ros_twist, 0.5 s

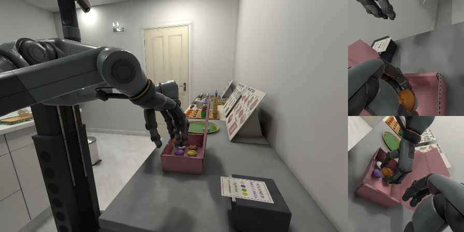R 517 -218 196, 23 4 -97, 29 95 10, 62, tips 16 7 124, 27 86 125, 6 86 125, -16 86 121. L 504 -42 102, -4 5 -100, -64 77 6, 35, tips 17 -19 123, 26 -70 124, 6 -72 125, -13 -42 57. Base. Camera 638 -622 362, -23 94 -25, 97 23 -2

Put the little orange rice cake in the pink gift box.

right_twist: {linear: {x: 0.000, y: 0.000, z: 0.000}, angular: {x: 0.00, y: 0.00, z: 0.00}}
right_gripper: {position: 0.062}
right_thumb: {thumb_x: 0.000, thumb_y: 0.000, thumb_z: 0.000}
right_index: {index_x: 0.000, index_y: 0.000, index_z: 0.000}
right_middle: {middle_x: 0.000, middle_y: 0.000, middle_z: 0.000}
right_ring: {ring_x: 0.000, ring_y: 0.000, ring_z: 0.000}
left_twist: {linear: {x: 0.002, y: -0.003, z: -0.112}, angular: {x: 0.00, y: 0.00, z: 0.00}}
left_gripper: {position: 0.021}
left_thumb: {thumb_x: 0.000, thumb_y: 0.000, thumb_z: 0.000}
left_index: {index_x: 0.000, index_y: 0.000, index_z: 0.000}
left_middle: {middle_x: 0.000, middle_y: 0.000, middle_z: 0.000}
left_ring: {ring_x: 0.000, ring_y: 0.000, ring_z: 0.000}
cmd_vel: {linear: {x: 0.000, y: 0.000}, angular: {z: 0.000}}
